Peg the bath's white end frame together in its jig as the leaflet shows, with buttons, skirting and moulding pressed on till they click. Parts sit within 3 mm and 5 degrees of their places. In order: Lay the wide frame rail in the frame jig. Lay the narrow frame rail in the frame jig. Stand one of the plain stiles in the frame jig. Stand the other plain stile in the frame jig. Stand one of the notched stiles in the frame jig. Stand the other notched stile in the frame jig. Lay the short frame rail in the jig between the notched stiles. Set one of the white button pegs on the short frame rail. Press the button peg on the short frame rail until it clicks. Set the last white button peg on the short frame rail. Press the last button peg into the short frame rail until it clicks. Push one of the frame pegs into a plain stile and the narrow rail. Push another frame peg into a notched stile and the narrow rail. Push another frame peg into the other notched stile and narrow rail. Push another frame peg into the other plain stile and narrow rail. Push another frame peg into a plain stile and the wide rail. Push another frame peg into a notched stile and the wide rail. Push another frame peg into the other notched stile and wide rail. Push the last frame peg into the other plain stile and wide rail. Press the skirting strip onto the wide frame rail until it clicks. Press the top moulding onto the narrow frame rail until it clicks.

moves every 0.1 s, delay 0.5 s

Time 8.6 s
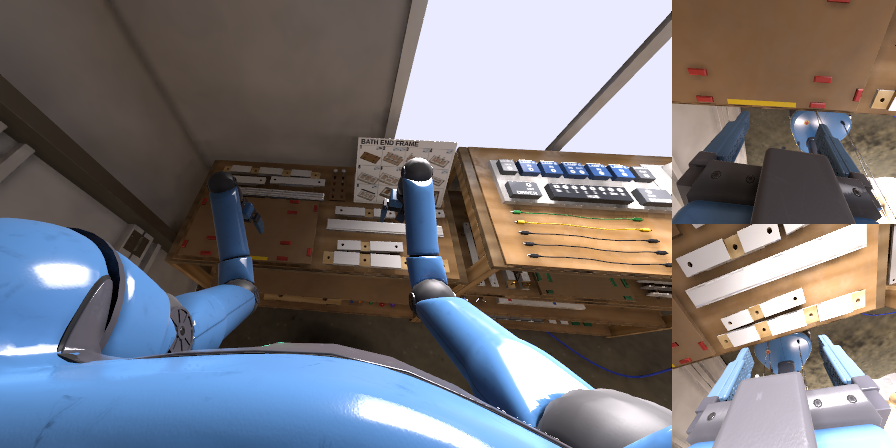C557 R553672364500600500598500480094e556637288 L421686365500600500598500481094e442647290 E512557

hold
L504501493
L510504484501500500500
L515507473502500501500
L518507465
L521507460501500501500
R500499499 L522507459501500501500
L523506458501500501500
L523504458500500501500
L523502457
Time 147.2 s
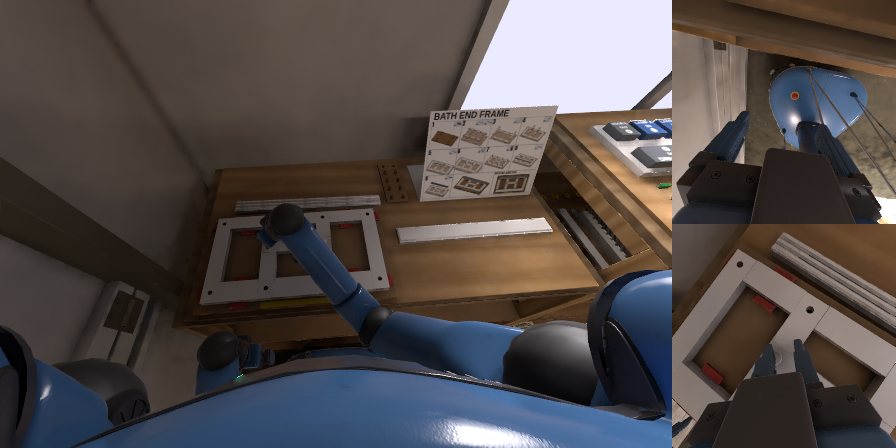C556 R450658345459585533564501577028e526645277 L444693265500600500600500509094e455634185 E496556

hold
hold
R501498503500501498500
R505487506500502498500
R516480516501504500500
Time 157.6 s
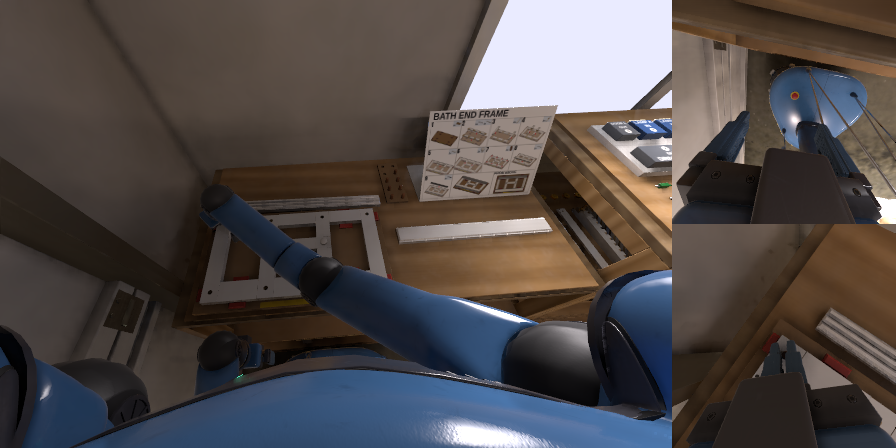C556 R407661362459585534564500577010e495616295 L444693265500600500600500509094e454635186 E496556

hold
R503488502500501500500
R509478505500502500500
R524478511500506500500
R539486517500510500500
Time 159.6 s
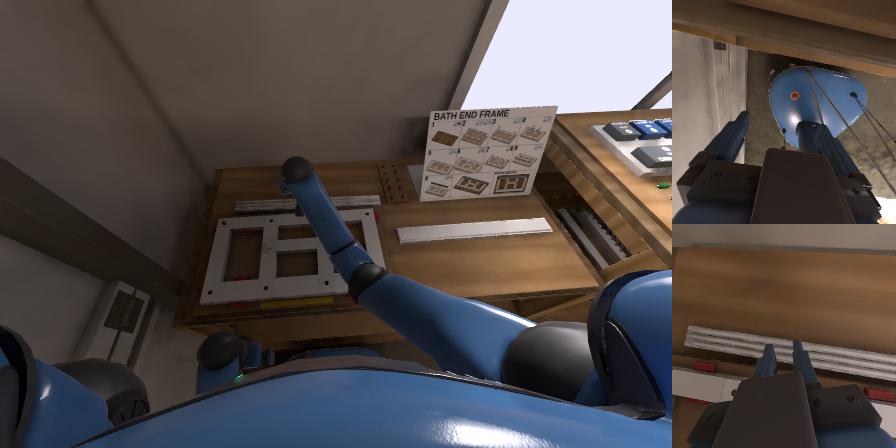C556 R473654392483585550595501531026e522633299 L444693265500600500600500509094e455634185 E496556

R549501521500512500500
R549502522500512500500
R548503522501512499500
R548502521501512499500
R548500519500512500500
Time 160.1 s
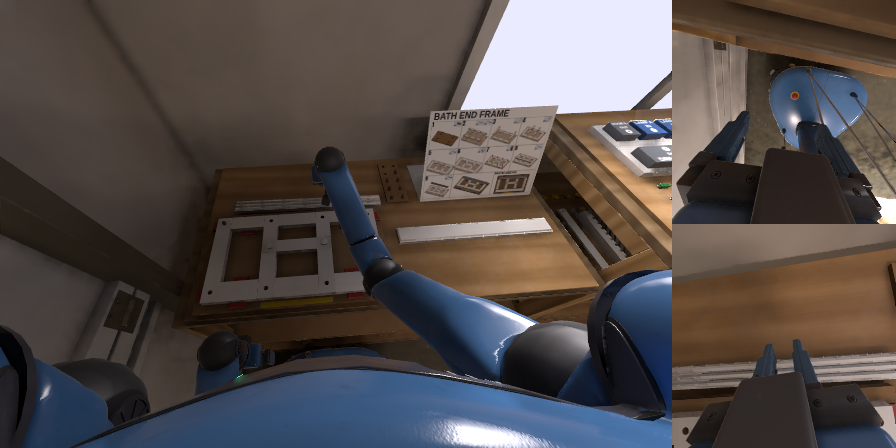C556 R497655402494585552599500511026e531633303 L444693265500600500600500509094e455634185 E496556

R549500519500512500500
R549501519500512500500
R549501520500513500500
R548502519500513500500
R544503517500512500500
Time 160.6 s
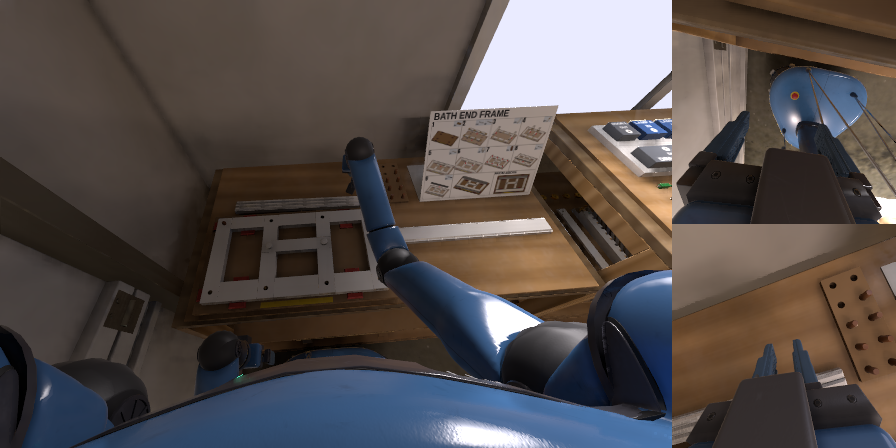C556 R524656414506585553599500488026e540630309 L444693265500600500600500509094e455634185 E496556

R539505516501511499500
R530507512501510499500
R521509507500509500500
R510506504
R503501501
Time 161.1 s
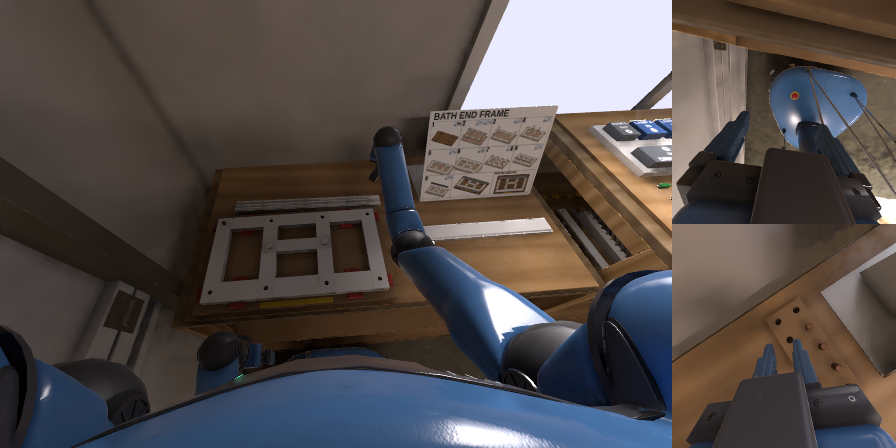C556 R553657426519585549593500463026e548623318 L444693265500600500600500509094e455634185 E496556

hold
hold
R499506499500501500500
R499512499
R499513500
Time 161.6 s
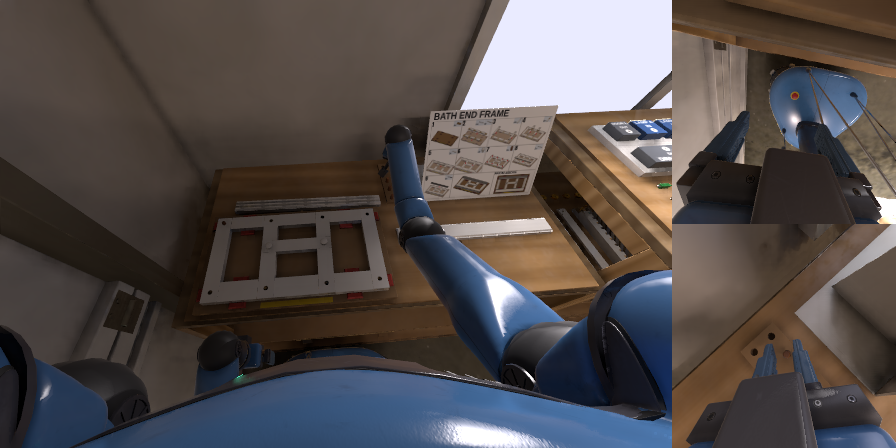C556 R560660429525585547589500454026e551619322 L444693265500600500600500509094e455634185 E496556

R499510500500500500474
R500506499
hold
R500500500
R500500500
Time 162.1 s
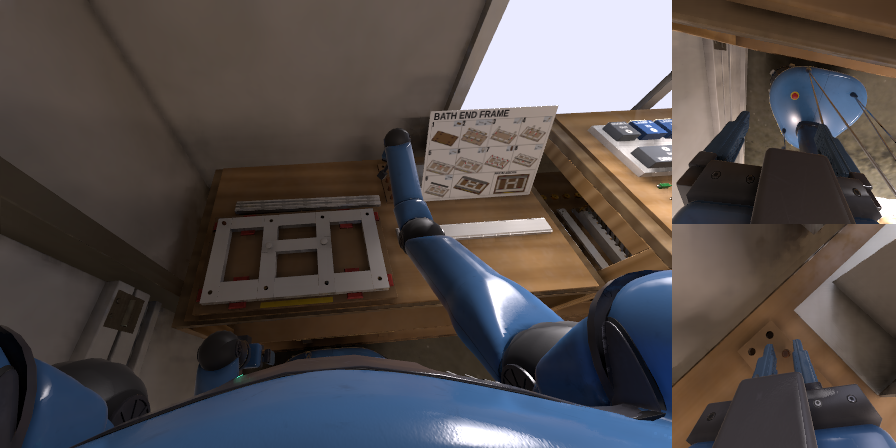C556 R560664429525585547588500453026e550620321 L444693265500600500600500509094e455634185 E496556

hold
hold
hold
hold
R498487499
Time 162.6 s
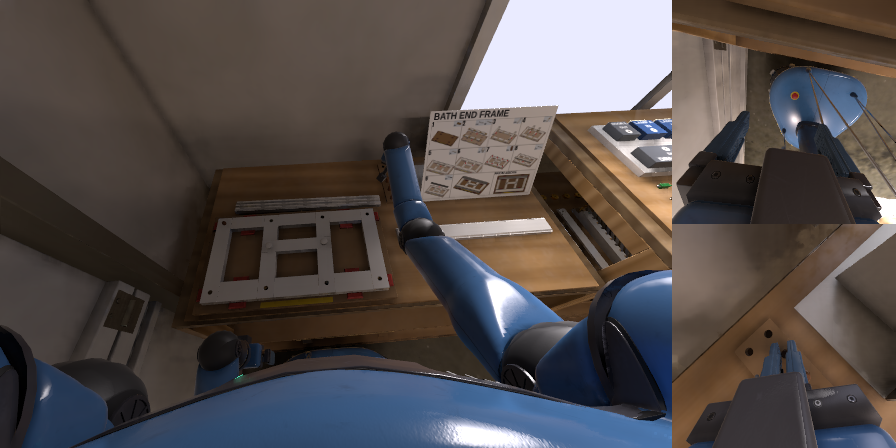C556 R560666429525585547588500453010e550620321 L444693265500600500600500509094e455634185 E496556

R494474497
R481473489
R467479480
R458487475
R455492475
R455496475
R455498475
R454499474
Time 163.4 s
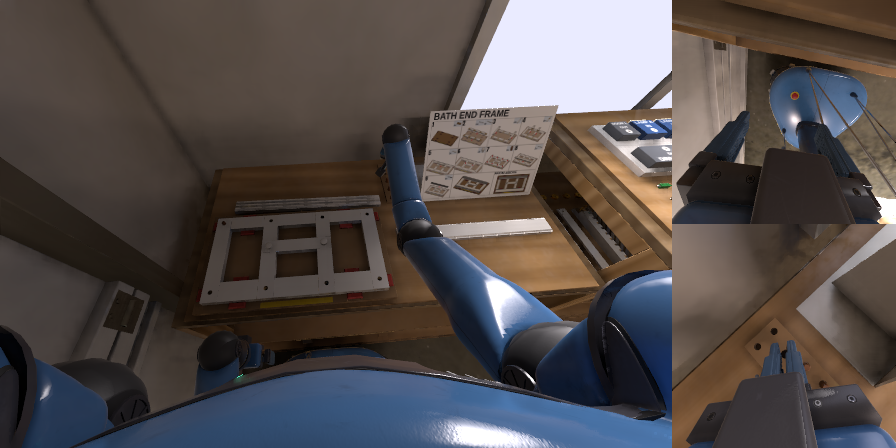C556 R554657425525585547588500453010e546623318 L444693265500600500600500509094e454635185 E496556

R453498475
R453498475
R454497475
R454498475
R453499475
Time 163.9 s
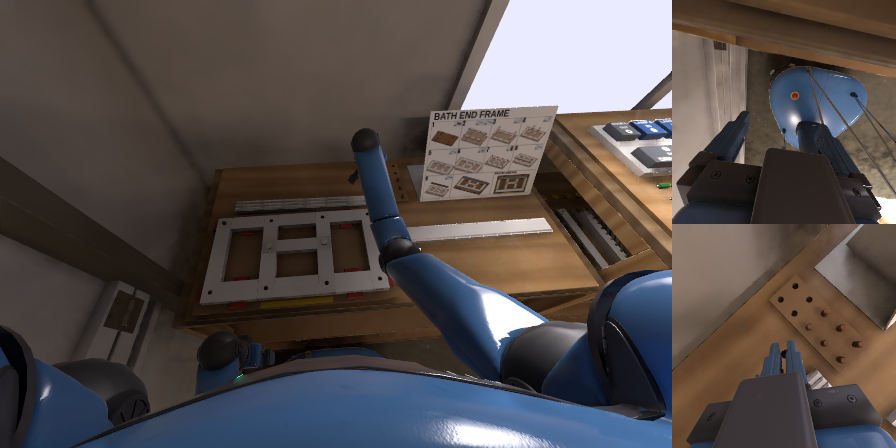C556 R530653411525585547588500453010e536629310 L444693265500600500600500509094e455635185 E496556

R454499474
R455499474
R455500475
R454500475
R453499476
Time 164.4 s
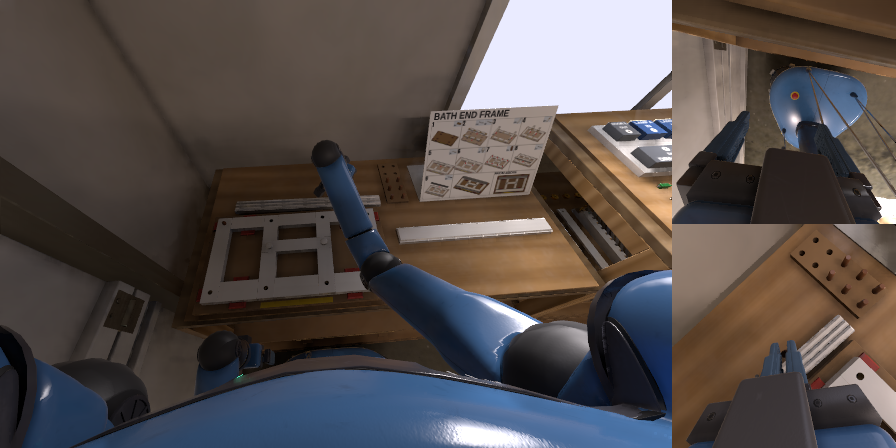C556 R504652397525585547588500453010e524631303 L444693265500600500600500509094e455634185 E496556

R452499476
R453499475
R455499475500499500500
R458500477
R463503481
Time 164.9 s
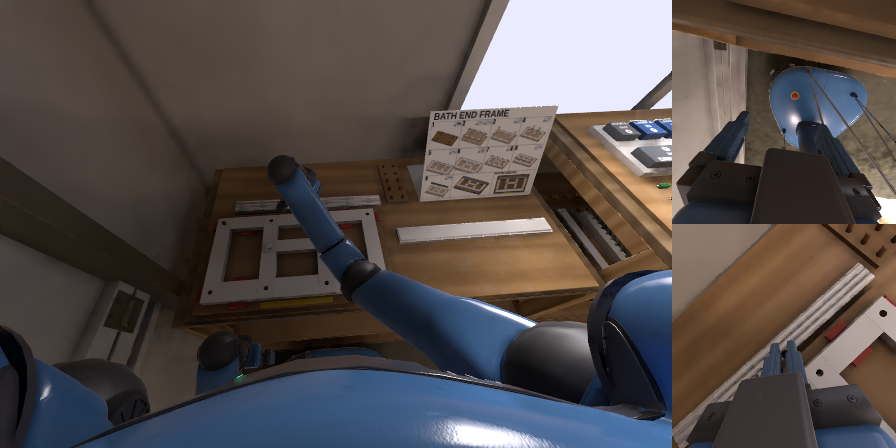C556 R479652382525585547588500453010e512628298 L444693265500600500600500509094e455634185 E496556

R471506485
R479508489
R489506494
R497501499
hold
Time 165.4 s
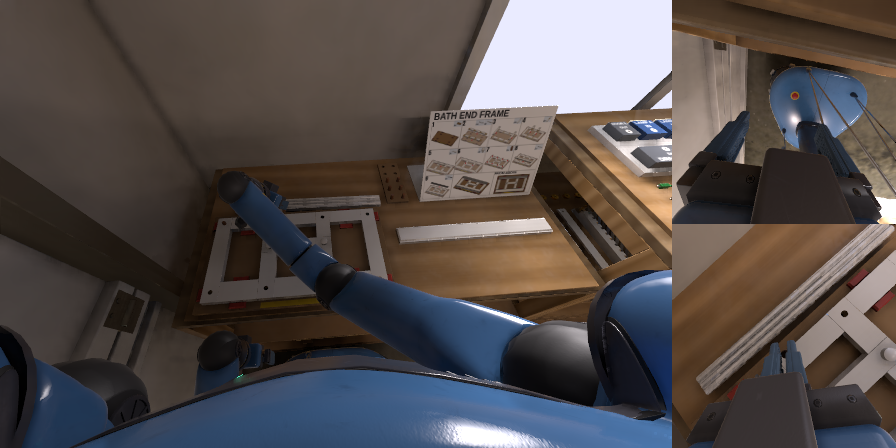C556 R453652368525585547588500453010e499621293 L444693265500600500600500509094e455635186 E496556

hold
R501503500
R502507500
R502507500
R501505500
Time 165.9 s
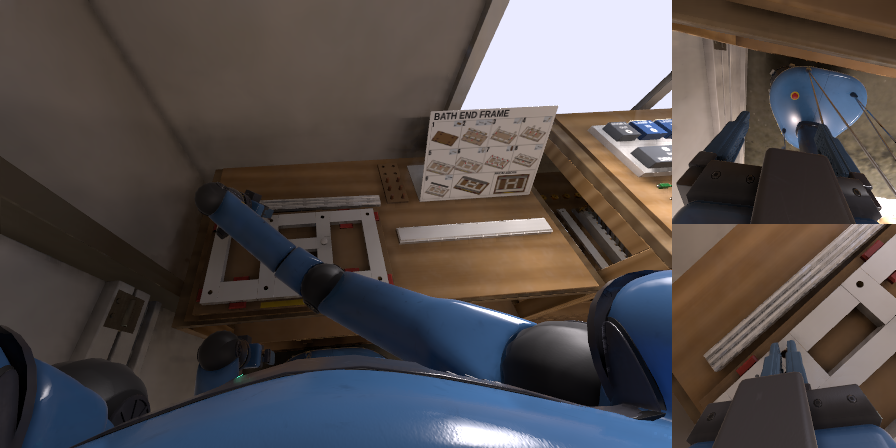C556 R447654365525585547588500453010e496619292 L444693265500600500600500509094e455634185 E496556

R500504500
R500504500
hold
R500501500
hold
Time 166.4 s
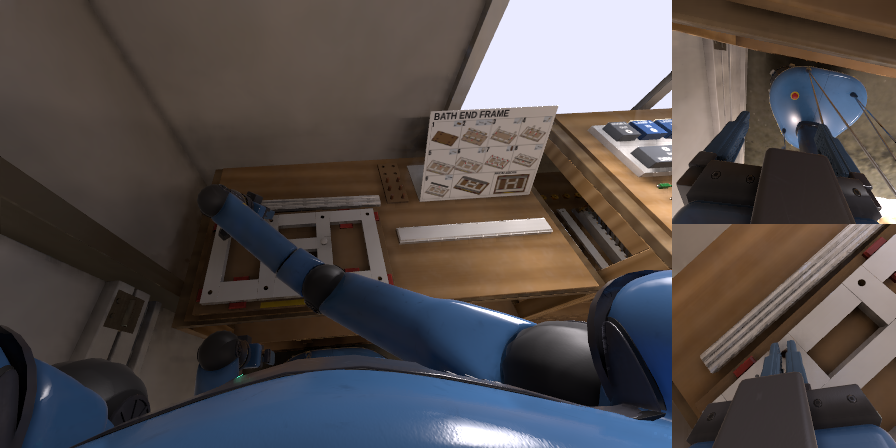C556 R448657365525585547588500453010e497620292 L444693265500600500600500509094e455634185 E496556

hold
R500502500
R501503500
R500504500
R500505500
R500504500
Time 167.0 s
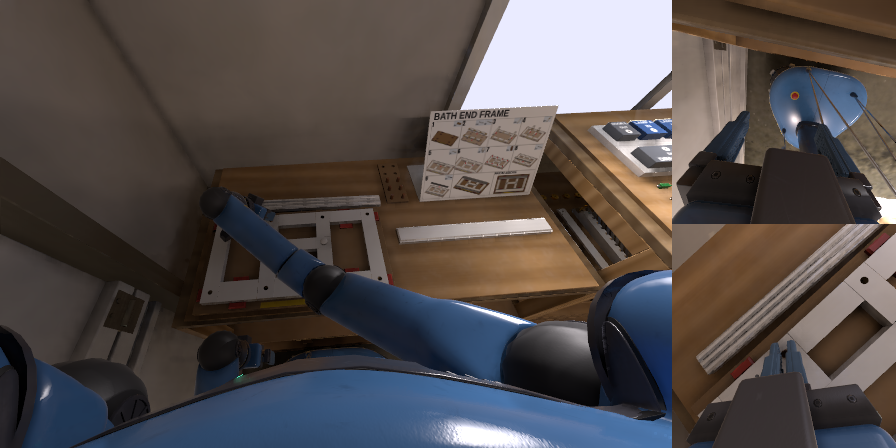C556 R448658365525585547588500453010e497620292 L444693265500600500600500509094e455634185 E496556

R500504500
R500504500
R500504499500500500516
R500503499
hold
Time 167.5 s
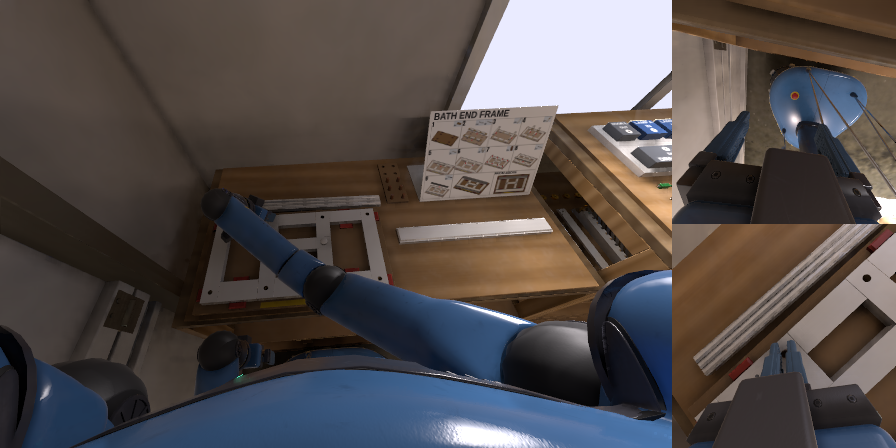C556 R448660365525585547588500453010e497620292 L444693265500600500600500509094e455634185 E496556

R500501500
hold
hold
R504489502
R510479505499500501500
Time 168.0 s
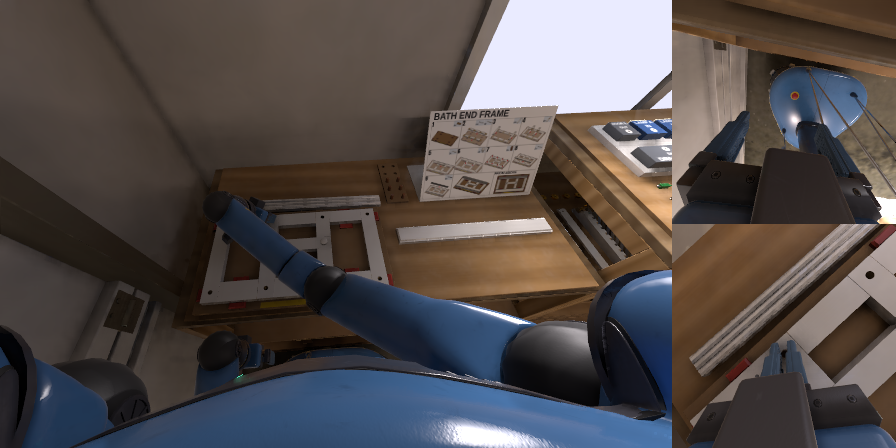C556 R448662365525585547588500453021e498621291 L444693265500600500600500509094e455634186 E496556

R523479512498500501500
R537485520498500501500
R545492523498500501500
R547497522497500501500
R546500522498500501500
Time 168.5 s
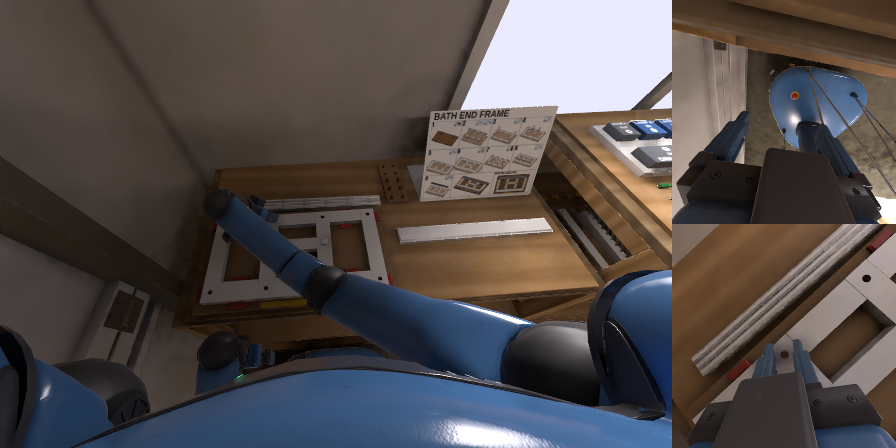C556 R450657366524585546589500453026e499621292 L445693265500600500600500509094e455634185 E496556

R544501522498500501500
R545502522498501501500
R545501523498501501500
R545502522498500501500
R545502521498500501500
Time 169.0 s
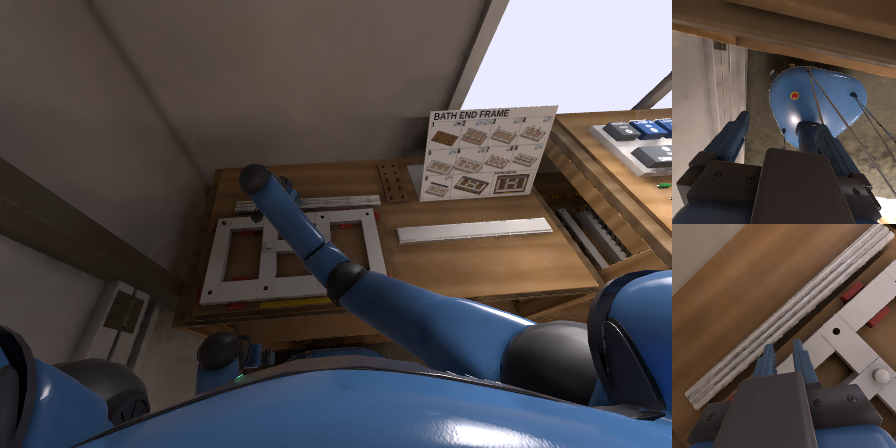C556 R473653378522588543589500454026e511628297 L444693265500600500600500509094e455634185 E496556

R545502521
R545502521498500500500
R545502522498500501500
R546502523498500501500
R546502522498500501500
